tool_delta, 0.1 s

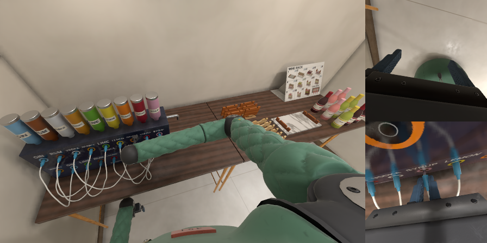R -255 727 419, -14 86 48, 96 0 28, 13. L -338 1181 217, 0 100 0, 96 0 28, 110. Base. Camera 1610, 0 72 69, 100 0 0

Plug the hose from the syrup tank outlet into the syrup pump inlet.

R504500502500500500488 L500500500 B500500500
